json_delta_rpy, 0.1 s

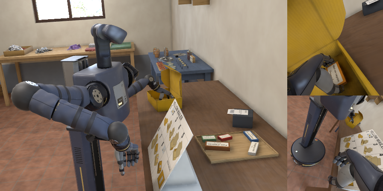R 271 -359 915, 0 0 -100, -17 99 0, 42, tips 15 18 124, 21 75 126, 4 75 125, -12 75 121, -28 78 109. L 178 652 799, 12 -13 -98, -84 -53 -3, 69, tips 15 -6 124, 21 -90 125, 4 -90 125, -12 -90 122, -27 -83 111. Base. Camera 691 -1257 1517, -32 90 -31, 95 32 -6

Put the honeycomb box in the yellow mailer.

{"left": {"grip": 0.58, "thumb": {"thumb_x": 0.0, "thumb_y": 8.6, "thumb_z": 0.5}, "index": {"index_x": 0.0, "index_y": -5.0, "index_z": 0.0}, "middle": {"middle_x": -0.4, "middle_y": -3.5, "middle_z": 0.5}, "ring": {"ring_x": 0.1, "ring_y": -2.6, "ring_z": -0.2}, "little": {"little_x": 0.0, "little_y": -1.0, "little_z": 0.0}}}
